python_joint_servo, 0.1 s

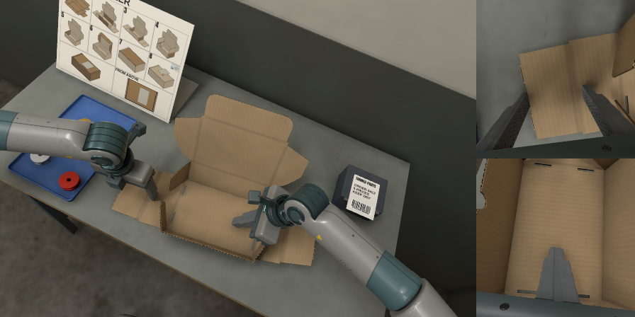R joints 68 57 -80 114 -92 65 -30, 539 -213 18, 5 42 -91, 99 -12 0, 0. L joints 79 28 -90 109 -105 84 -104, 560 69 16, 8 -6 -100, -10 -99 5, 86. Torso joints 655. Camera 266 -156 806, 51 -2 -86, 20 -97 14
right.servo_j([1.193, 1.001, -1.402, 1.992, -1.605, 1.129, -0.521])
right.gripper.move(0.000)
left.servo_j([1.372, 0.489, -1.575, 1.899, -1.834, 1.463, -1.823])
left.gripper.move(0.086)
torso.move(0.655)

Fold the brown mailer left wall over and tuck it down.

right.servo_j([1.175, 0.991, -1.412, 1.979, -1.620, 1.111, -0.527])
left.servo_j([1.364, 0.505, -1.576, 1.949, -1.899, 1.434, -1.789])
left.gripper.move(0.084)
torso.move(0.654)
